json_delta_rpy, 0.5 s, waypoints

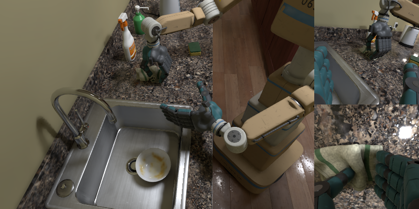R 537 -460 905, -1 1 -100, -67 74 2, 45, tips 0 -40 181, 43 30 184, 14 30 184, -14 30 184, -43 30 184. L 594 -168 989, 0 -99 -11, -97 -2 23, 156, tips 0 97 180, 43 -93 183, 14 -93 183, -14 -93 183, -43 -93 183. Camera 974 258 1650, -32 -56 -77, -81 58 -8

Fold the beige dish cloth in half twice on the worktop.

{"right": {"position": {"x": 4.0, "y": -2.9, "z": 6.8}, "rotation": {"roll": 0.6, "pitch": 4.5, "yaw": -0.4}, "thumb": {"thumb_x": 0.0, "thumb_y": 1.9, "thumb_z": 0.0}, "index": {"index_x": 0.0, "index_y": 3.8, "index_z": 0.0}, "middle": {"middle_x": 0.0, "middle_y": 3.8, "middle_z": 0.0}, "ring": {"ring_x": 0.0, "ring_y": 3.8, "ring_z": 0.0}, "little": {"little_x": 0.0, "little_y": 3.8, "little_z": 0.0}}, "left": {"position": {"x": -0.6, "y": -0.3, "z": 0.6}, "rotation": {"roll": 0.0, "pitch": 0.0, "yaw": -0.1}}}
